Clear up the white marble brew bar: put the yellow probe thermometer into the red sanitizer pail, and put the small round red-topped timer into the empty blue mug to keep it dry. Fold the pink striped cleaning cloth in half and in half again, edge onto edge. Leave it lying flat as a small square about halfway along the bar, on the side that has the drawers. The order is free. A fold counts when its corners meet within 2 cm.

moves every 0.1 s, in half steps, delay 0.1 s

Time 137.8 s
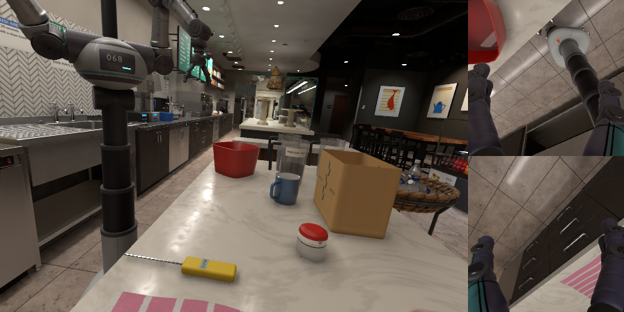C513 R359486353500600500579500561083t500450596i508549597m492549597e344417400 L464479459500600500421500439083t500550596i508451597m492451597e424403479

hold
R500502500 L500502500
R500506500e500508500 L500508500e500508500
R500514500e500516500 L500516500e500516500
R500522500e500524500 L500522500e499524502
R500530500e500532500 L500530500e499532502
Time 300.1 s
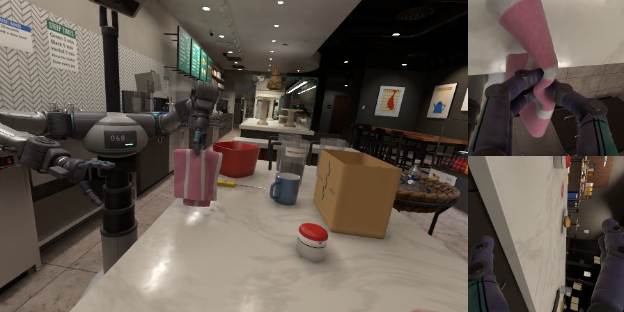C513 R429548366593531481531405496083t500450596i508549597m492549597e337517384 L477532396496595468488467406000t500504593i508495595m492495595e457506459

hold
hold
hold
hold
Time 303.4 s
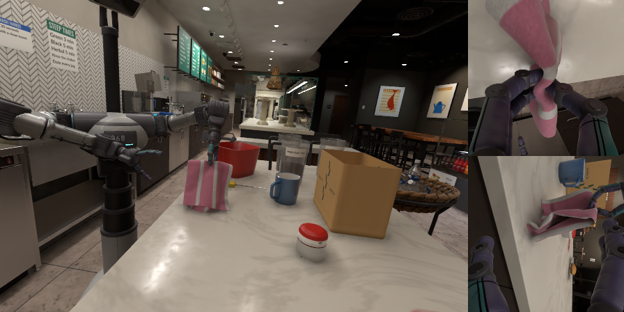C513 R438551420594534502534406496083t500450596i508549597m492549597e358516386 L485543413495593464488464408000t500504593i508495595m492495595e472510481

L507516542494500501500
L505520541
L504522538496500499500
L504524538494500501500
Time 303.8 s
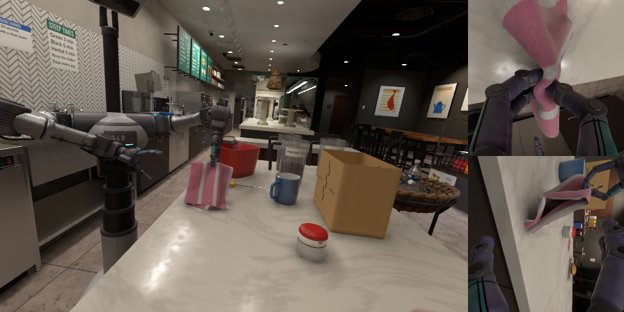C513 R438551420594534502534406496083t500450596i508549597m492549597e358516386 L486547421495592461488460409000t500504593i508495595m492495595e475512492

L504522538
L506520532497500500500
L504516525497500500500
hold
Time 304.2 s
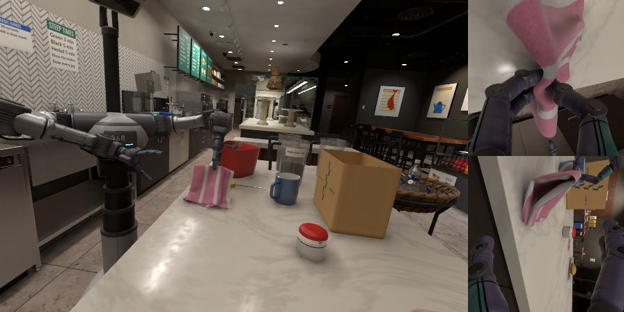C513 R438551420594534502534406496083t500450596i508549597m492549597e358516386 L487551428495591458489458410000t500504593i508495595m492495595e476514499

hold
hold
hold
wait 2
L498488493508500499500
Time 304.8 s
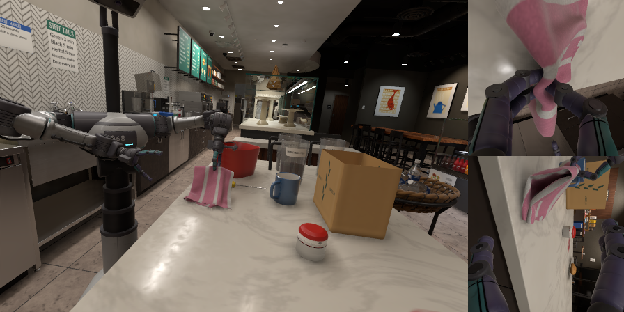C513 R438551420594534502534406496083t500450596i508549597m492549597e358516386 L487552429495591458489458410000t500504593i508495595m492495595e476515500

L495474484515500496500
L492462474522500497500
L488456469527500497500
L484456464528500496500
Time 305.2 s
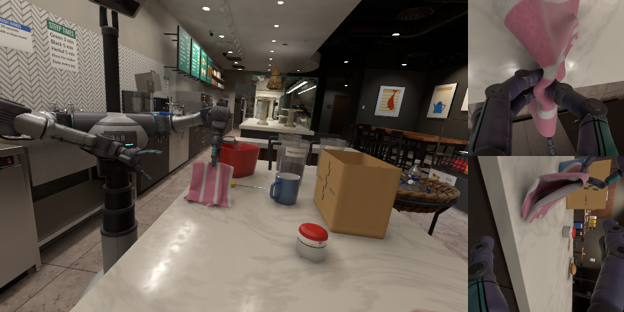C513 R438551420594534502534406496083t500450596i508549597m492549597e358516386 L486545424496596473488472405000t500504593i508495595m492495595e474509489

L483458463525500496500
L480462460520500497500
L477466461514500498500
L475470460511500498500
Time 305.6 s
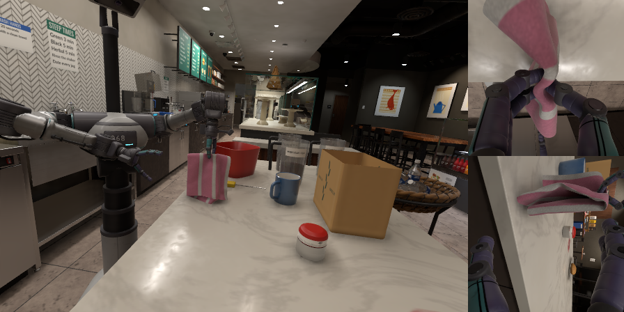C513 R438551420594534502534406496083t500450596i508549597m492549597e358516386 L482537416498599487487487402000t500504593i508495595m492495595e466505473

L475472460510500497500
L479478465510500497500
L483482473508500499500
L491490486
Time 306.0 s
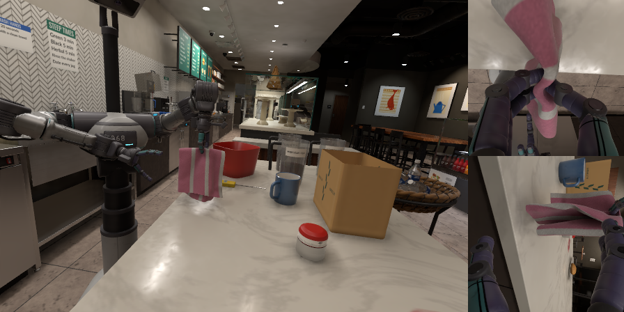C513 R438551420594534502534406496083t500450596i508549597m492549597e358516386 L478533409500600494487494401000t500504593i508495595m492495595e459504463

hold
hold
hold
hold
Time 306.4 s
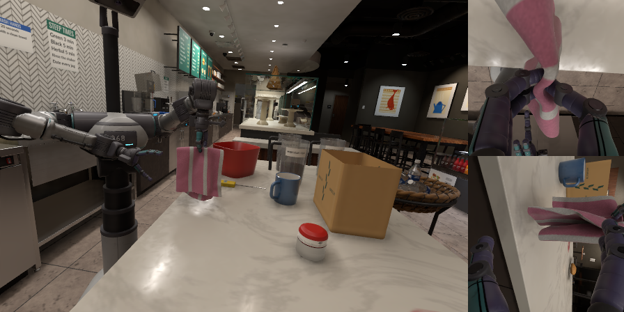C513 R438551420594534502534406496083t500450596i508549597m492549597e358516386 L477532408499600495487495401000t500504593i508495595m492495595e455505458

hold
hold
hold
hold
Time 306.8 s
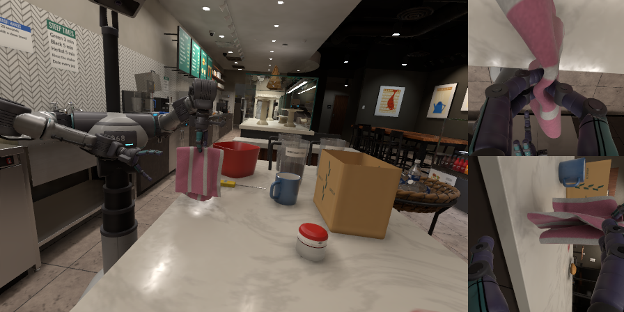C513 R438551420594534502534406496083t500450596i508549597m492549597e358516386 L477532408499600495487495401000t500504593i508495595m492495595e455505458

hold
hold
hold
hold
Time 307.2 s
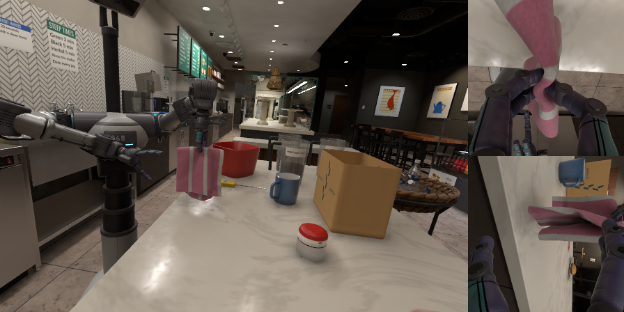C513 R438551420594534502534406496083t500450596i508549597m492549597e358516386 L477532408499600495487495401000t500504593i508495595m492495595e455505458

hold
hold
hold
hold
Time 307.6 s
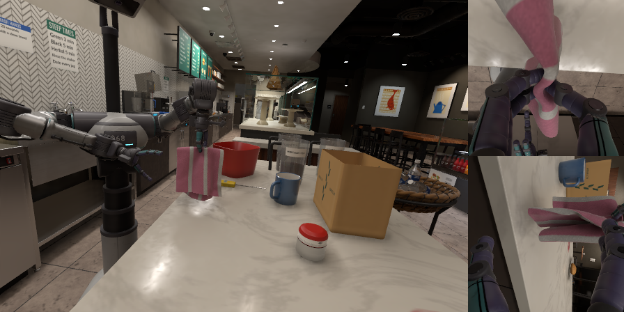C513 R438551420594534502534406496083t500450596i508549597m492549597e358516386 L477532408499600495487495401000t500504593i508495595m492495595e455505458

hold
hold
hold
hold
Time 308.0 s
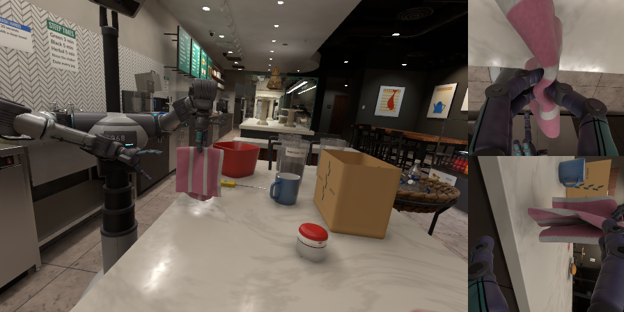C513 R438551420594534502534406496083t500450596i508549597m492549597e358516386 L477532408499600495487495401000t500504593i508495595m492495595e455505458

hold
hold
hold
hold
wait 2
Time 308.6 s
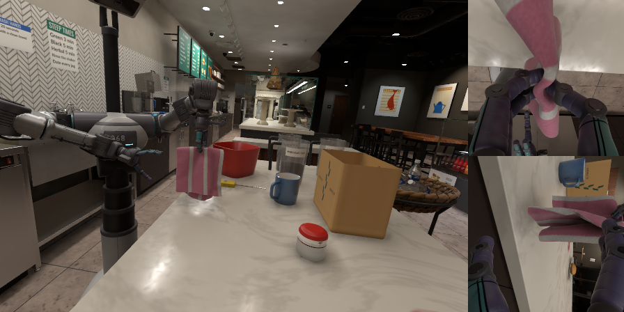C513 R438551420594534502534406496083t500450596i508549597m492549597e358516386 L477532408499600495487495401000t500504593i508495595m492495595e455505458

hold
hold
hold
hold
L498498506506500499500
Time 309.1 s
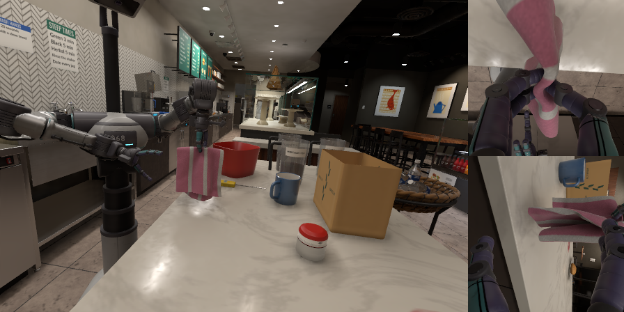C513 R438551420594534502534406496083t500450596i508549597m492549597e358516386 L477532408499600495487495401000t500504593i508495595m492495595e455505458

L498498513511500498500
L499500519514500498500
L498500523517500497500
L497498525520500497500
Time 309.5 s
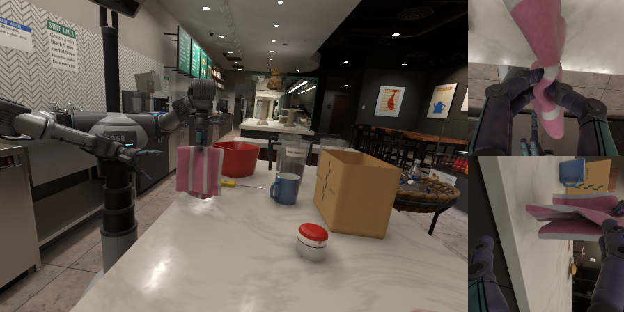C513 R438551420594534502534406496083t500450596i508549597m492549597e358516386 L477532411501600505487505401000t500504593i508495595m492495595e455505458

L497500525520500497500
L497500525520500497500
L498500526520500497500
L499500522518500499500
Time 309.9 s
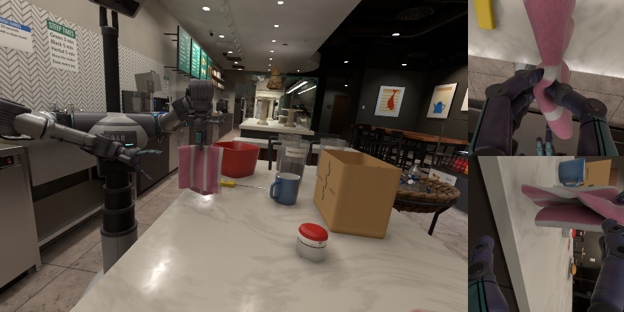C513 R438551420594534502534406496083t500450596i508549597m492549597e358516386 L476532416502598518487518402000t500504593i508495595m492495595e455504458

L498498516514500498500
L499498509
L499500504503500500500
hold
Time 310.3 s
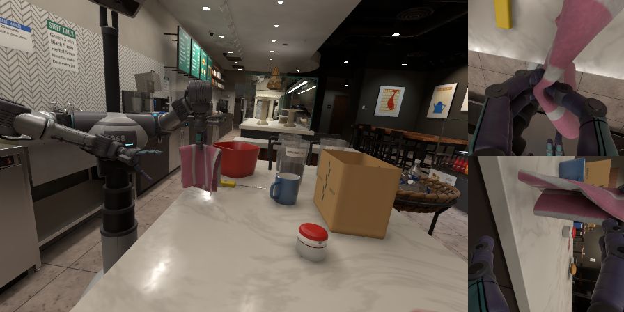C513 R438551420594534502534406496083t500450596i508549597m492549597e358516386 L476532419503597526488526404000t500504593i508495595m492495595e454504458

hold
hold
L500498500
hold
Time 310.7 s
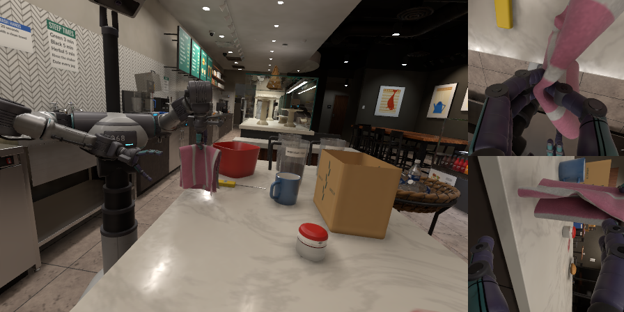C513 R438551420594534502534406496083t500450596i508549597m492549597e358516386 L476532419503597526488526404000t500504593i508495595m492495595e454504458

hold
hold
hold
hold
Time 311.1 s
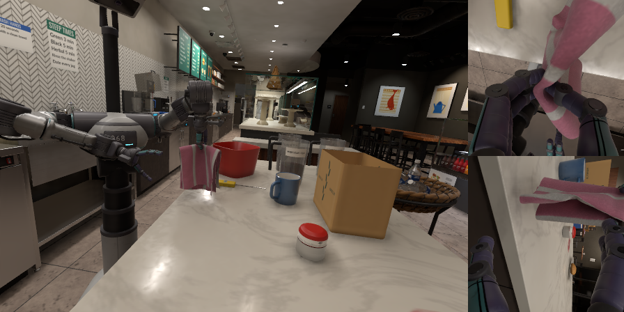C513 R438551420594534502534406496083t500450596i508549597m492549597e358516386 L476532419503597526488526404000t500504593i508495595m492495595e454504458

hold
hold
hold
hold
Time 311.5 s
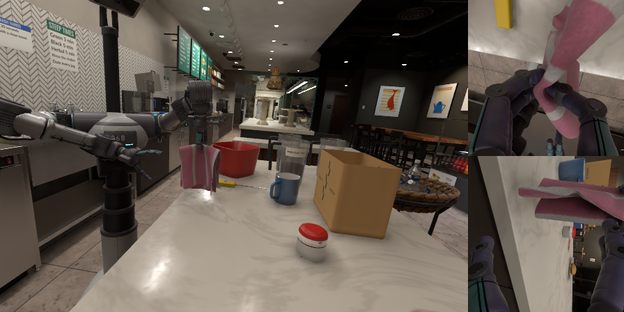C513 R438551420594534502534406496083t500450596i508549597m492549597e358516386 L476532419503597526488526404000t500504593i508495595m492495595e454504458

hold
hold
hold
L499500494494500501500
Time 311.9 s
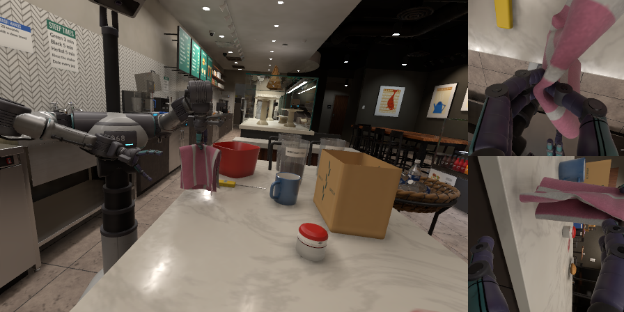C513 R438551420594534502534406496083t500450596i508549597m492549597e358516386 L476532419503597526488526404000t500504593i508495595m492495595e454504458

L497500488492500501500
L496500482487500501500
L497502478484500501500
L498502476483500503500
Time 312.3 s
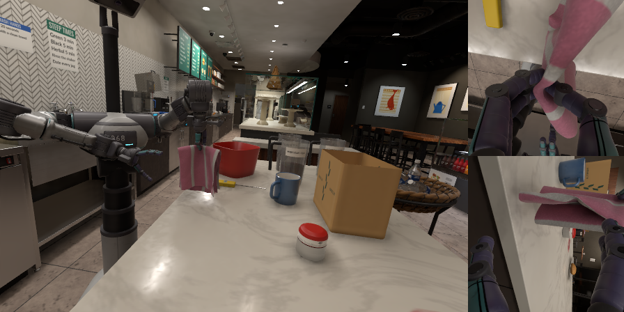C513 R438551420594534502534406496083t500450596i508549597m492549597e358516386 L476532415503598517488518402000t500504593i508495595m492495595e454504458

L496502475483500503500
L495500476483500503500
L495500476483500503500
L497502480486500502500
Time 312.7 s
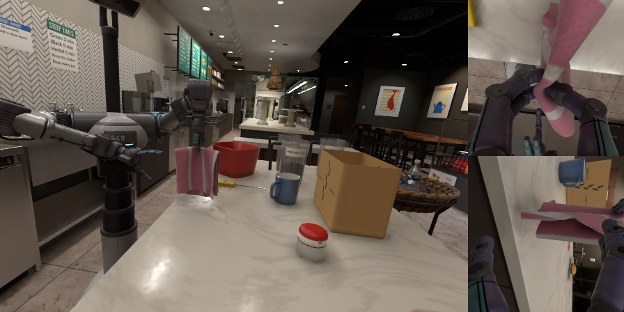C513 R438551420594534502534406496083t500450596i508549597m492549597e358516386 L475533410501600505487505401000t500504593i508495595m492495595e454505457

L497502483489500502500
hold
L500498497497500500500
hold
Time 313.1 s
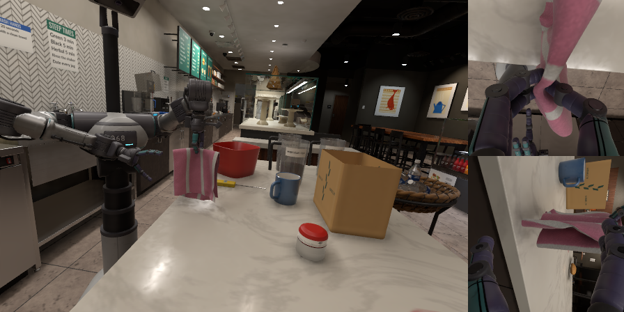C513 R438551420594534502534406496083t500450596i508549597m492549597e358516386 L475533408500600500487500401000t500504593i508495595m492495595e453505457

hold
hold
hold
hold
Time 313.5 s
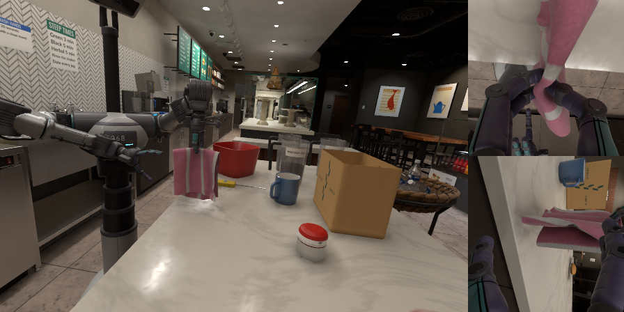C513 R438551420594534502534406496083t500450596i508549597m492549597e358516386 L475533408500600500487500401000t500504593i508495595m492495595e454505457

hold
hold
hold
hold
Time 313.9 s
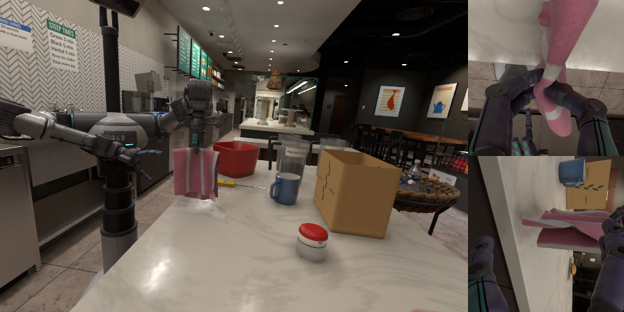C513 R438551420594534502534406496083t500450596i508549597m492549597e358516386 L475533408500600500487500401000t500504593i508495595m492495595e454505457

hold
hold
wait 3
L505504504
L511510505
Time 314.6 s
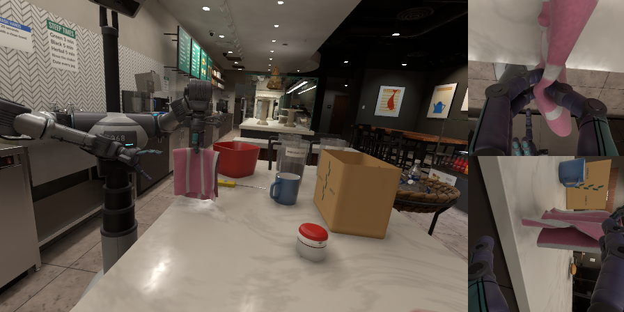C513 R438551420594534502534406496083t500450596i508549597m492549597e358516386 L475533408500600500487500401000t500504593i508495595m492495595e454505457

L517514507
L519516509
L513516512
L506514519497500500500
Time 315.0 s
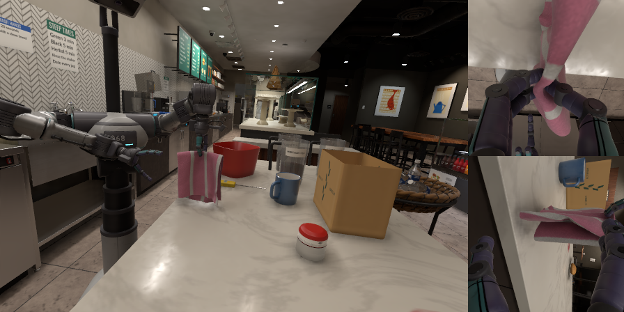C513 R438551420594534502534406496083t500450596i508549597m492549597e358516386 L478536409500600500487500401000t500504593i508495595m492495595e457506460

L498512526
L492512531494500501500
L489512532494500501500
L489512532494500501500
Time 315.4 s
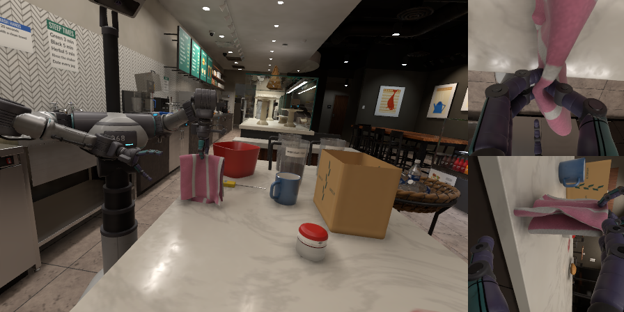C513 R438551420594534502534406496083t500450596i508549597m492549597e358516386 L478539415500600497487497401000t500504593i508495595m492495595e465505471

L495512531493500502500
L499514532490500503500
L501516533489500502500
L502516534487500501500
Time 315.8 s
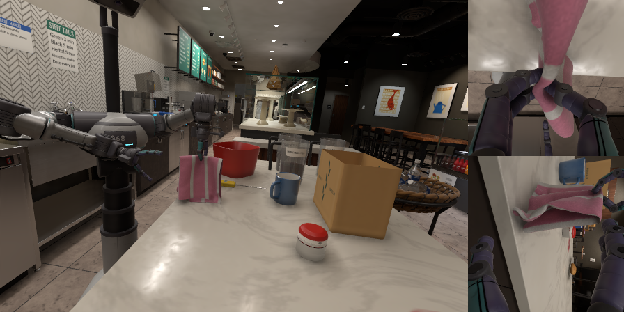C513 R438551420594534502534406496083t500450596i508549597m492549597e358516386 L476542420499600492487492401000t500504593i508495595m492495595e469505479

L503514530489500502500
L502510521490500503500
L501506513
hold
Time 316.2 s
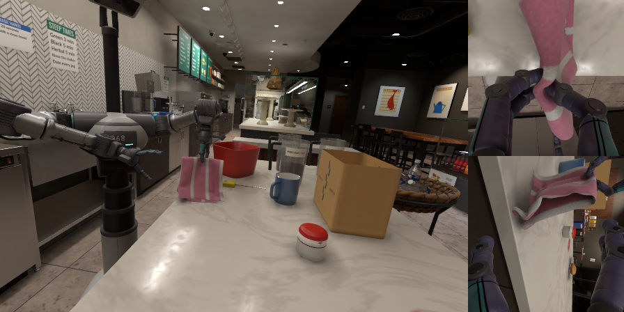C513 R438551420594534502534406496083t500450596i508549597m492549597e358516386 L477545426498599484488484402000t500504593i508495595m492495595e473507488

hold
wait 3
L500498500498500499500
R497498490 L500494497501500498500
R491496471 L497482490508500499500
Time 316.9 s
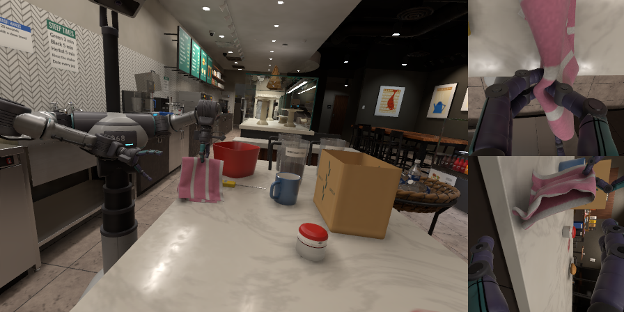C513 R438551420594534502534406496083t500450596i508549597m492549597e358516386 L477545427498598483488483402000t500504593i508495595m492495595e473507489

R483496448500502500500 L495470486517500497500
R477494426 L495464484522500497500
R474492417500502500500 L493464485522506497500
R474492414499502502500 L488468489515518496500
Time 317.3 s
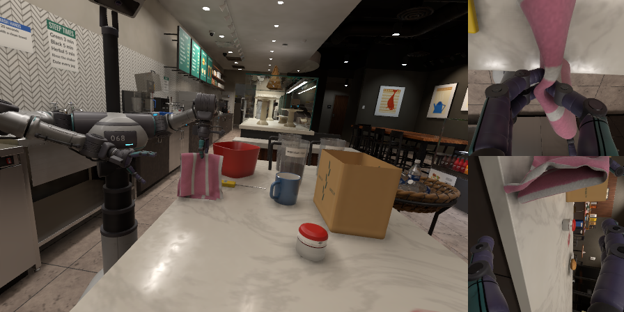C513 R435550407594534501534406496083t500450596i508549597m492549597e346515384 L476539424500600496487495401000t500504593i508495595m492495595e468503479

R474494414497504500500 L485474494510528497500
R474494414 L484478498507534498500
R472492413 L480480500506536499500
R472492413500502500500 L479484502504536498500
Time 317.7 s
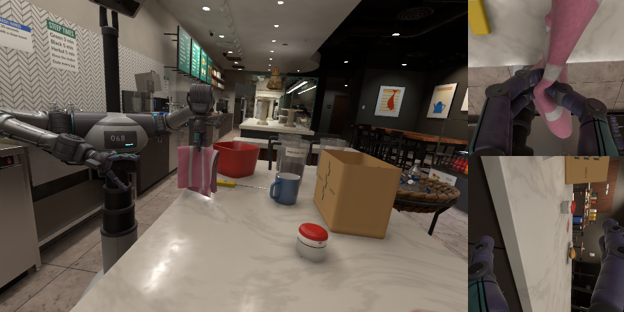C513 R430549391594534499534406496083t500450596i508549597m492549597e338515385 L474534423501600502470503405000t500504593i508495595m492495595e466501476

R476492421500504500500 L478490503504536498500
R481494434 L476494505503536500500
R486496455 L475494507500534500500
R492498477 L472496507500534500500
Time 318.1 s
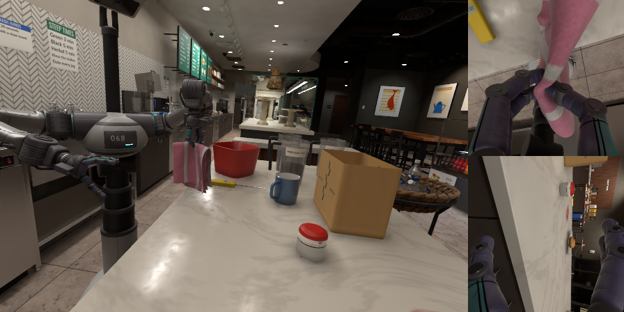C513 R425548374594534498534406495083t500450596i508549597m492549597e333515385 L469532423503600505446505416000t500504593i508495595m492495595e465499476

L472498507500536500500
R500500500 L471500509499536502500
L471500509499536502500
L472500507500536500500
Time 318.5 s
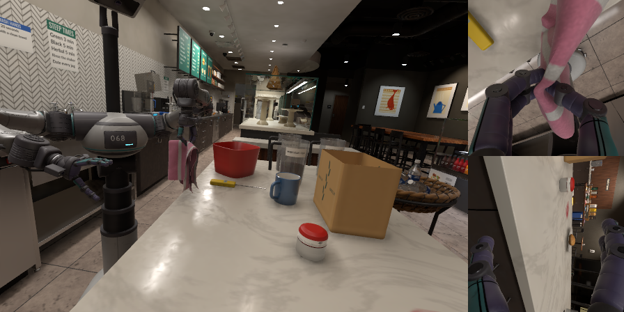C513 R424548371594534497534406495083t500450596i508549597m492549597e333516385 L462531425504600503424505436000t500504593i508495595m492495595e466499478

L472500507500536500500
L471500509500536500500
L470500508502534501500
L469504509502534501500
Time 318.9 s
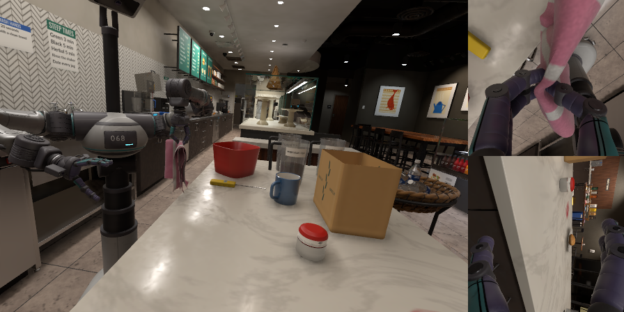C513 R424548371594534497534406495083t500450596i508549597m492549597e333516385 L456531426505600502409505458000t500504593i508495595m492495595e466498479

L466508510500536500500
L467510511500536500500
L471514509500534500500
L474520508499532502500
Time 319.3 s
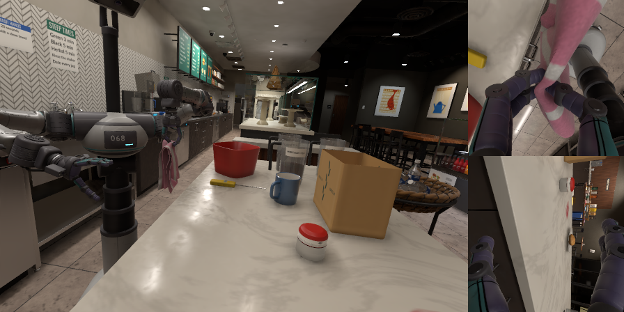C513 R424548371594534497534406495083t500450596i508549597m492549597e333516385 L449533428505600501402505483000t500504593i508495595m492495595e466499479

L477526508499532502500
L480536507500530500500
L482544507500524500500
L485552507500518500500
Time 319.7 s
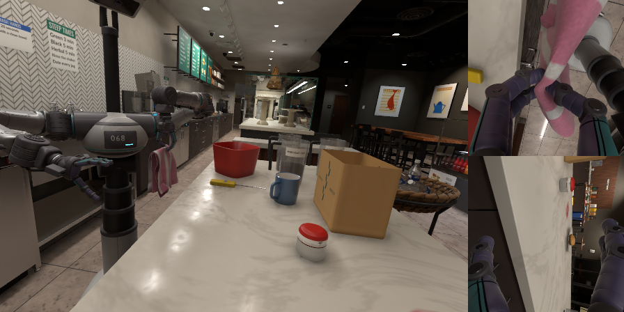C513 R424548371594534497534406495083t500450596i508549597m492549597e333516385 L444540430505600499400505506000t500504593i508495595m492495595e468502479

L492558504500512500500m500509496
L499560502
L504558501
L508552499
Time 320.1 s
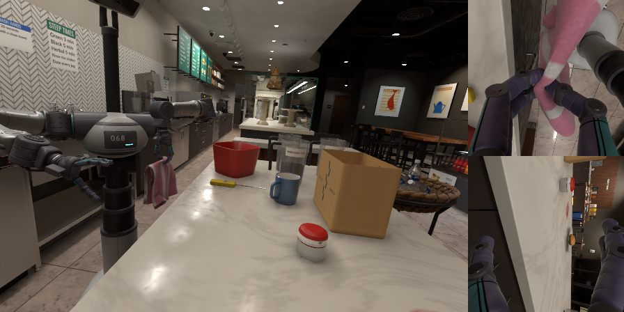C513 R424548371594534497534406495083t500450596i508549597m492549597e333516385 L443551430505600499401505513000t500504593i508495595m492495595e469506478

L517542497500500503500
L528532496501500508500
L538520496501500513500
L542512496502500514500
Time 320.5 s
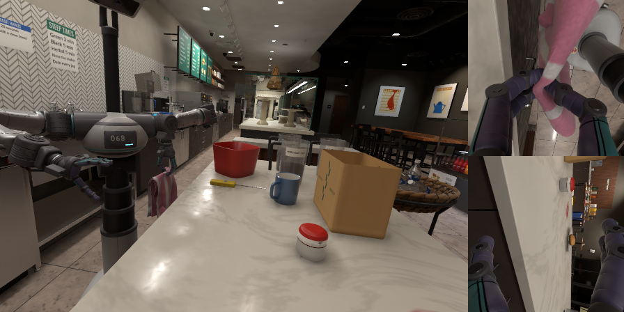C513 R424548371594534497534406495083t500450596i508549597m492549597e333516385 L447560430502600500401502513000t500504593i508495595m492495595e471511479

L544508495502500514500
L544508495502500514500
L541506495501500513500
L534504495502500511500
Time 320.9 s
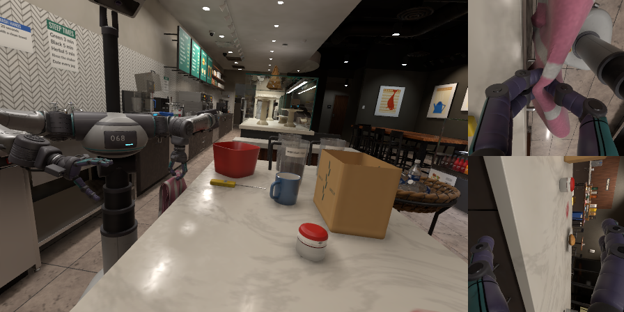C513 R424548371594534497534406495083t500450596i508549597m492549597e333516385 L457563429490600501401490513000t500504593i508495595m492495595e474515482

L522504497
L510502500500500503500
hold
L500498500
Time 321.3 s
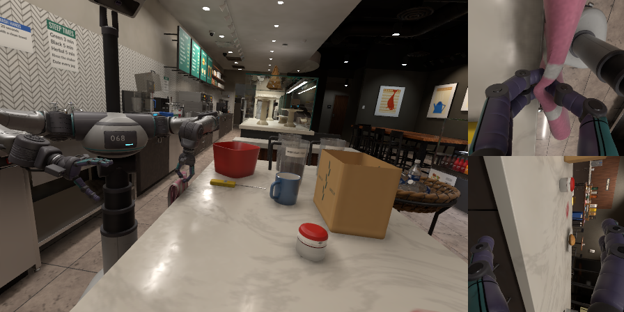C513 R424548371594534497534406495083t500450596i508549597m492549597e333516385 L461564428486599501402486512000t500504593i508495595m492495595e474517483

hold
hold
hold
hold
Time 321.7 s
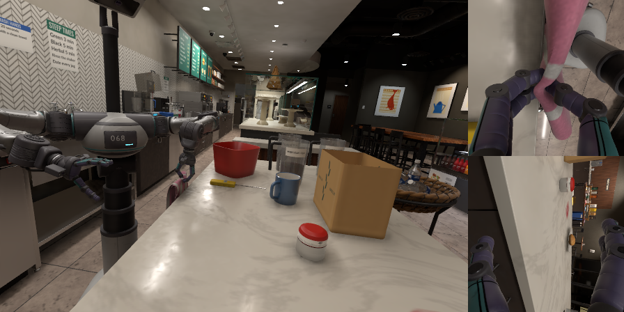C513 R424548371594534497534406495083t500450596i508549597m492549597e333516385 L461564428486599501402486512000t500504593i508495595m492495595e474516482

hold
L511500498501500506500
L525502496502500511500
L538502496503500517500
